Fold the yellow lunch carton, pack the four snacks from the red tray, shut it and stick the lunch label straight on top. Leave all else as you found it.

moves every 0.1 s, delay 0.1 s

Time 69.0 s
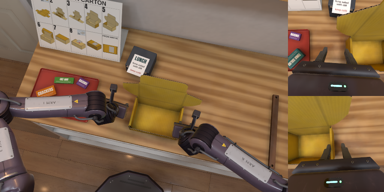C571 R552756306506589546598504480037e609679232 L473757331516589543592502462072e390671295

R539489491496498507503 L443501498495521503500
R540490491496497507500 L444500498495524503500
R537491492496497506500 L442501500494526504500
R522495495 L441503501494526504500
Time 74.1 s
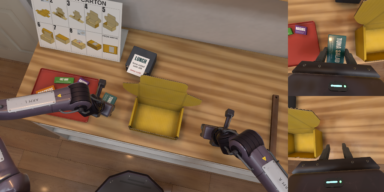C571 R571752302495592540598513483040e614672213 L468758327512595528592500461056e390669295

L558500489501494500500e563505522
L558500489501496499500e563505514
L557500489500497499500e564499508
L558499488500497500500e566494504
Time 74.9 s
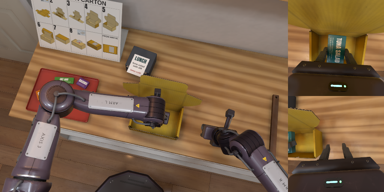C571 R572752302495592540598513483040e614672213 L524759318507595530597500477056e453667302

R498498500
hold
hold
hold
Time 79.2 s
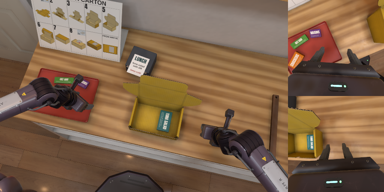C571 R571752302495592540598513483040e614672213 L435758335522595522572500430077e368663274

L444499515500516501500
L445500515500515500500
L445500515501515500500
L444501513501515501500
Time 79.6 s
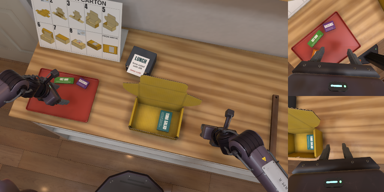C571 R571752302495592540598513483040e614672213 L410759342527595516553500415077e364664267

L445504512500514501500
L444510510500511500500
L449514509500508500500
L469510505500504501500
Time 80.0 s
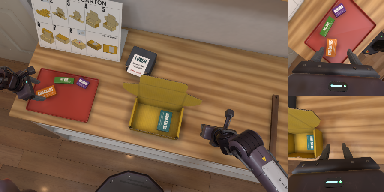C571 R571752302495592540598513483040e614672213 L386763347529595511537500407077e365665270

L490503501
hold
hold
hold
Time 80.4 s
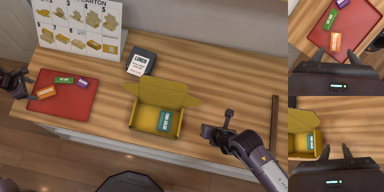C571 R571752302495592540598513483040e614672213 L383764347529595511537500407077e366665270

hold
L502499499
L503499499
hold
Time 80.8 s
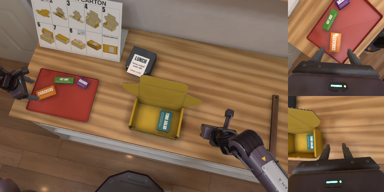C571 R571752302495592540598513483040e614672213 L384764348528595511537500407077e366665270

hold
hold
hold
L503515501
L507530503
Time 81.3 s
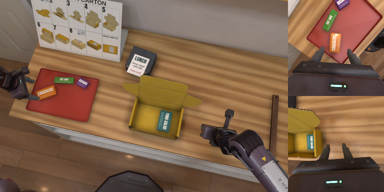C571 R571752302495592540598513483040e614672213 L384764348528595512537500407077e367666272

L510533505
L510527505
L506522501
L502516498
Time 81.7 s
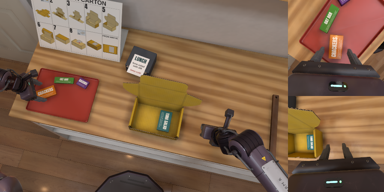C571 R571752302495592540598513483040e614672213 L388779350528595511537500407077e371670278

L499508497
hold
hold
L501499499501501500467
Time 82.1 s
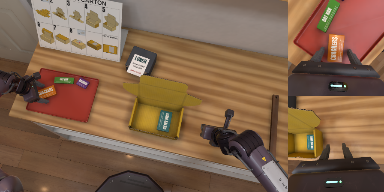C571 R571752302495592540598513483040e614672213 L387782349528595511537500407077e372671278

hold
L501499499500500500500
hold
hold
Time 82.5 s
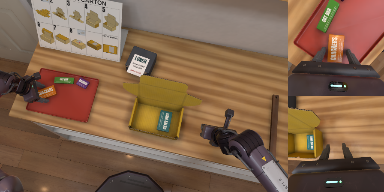C571 R571752302495592540598513483040e614672213 L388782350529595512536500407062e372671278

hold
hold
hold
L500485498
L500468498500498500500
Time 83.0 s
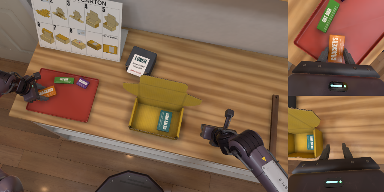C571 R571752302495592540598513483040e614672213 L388780350529595512536500407049e371670277

L500454497500494500500e488482485
L504449494500491500500e486483480
L522461490499488500500
L541477488499485500500
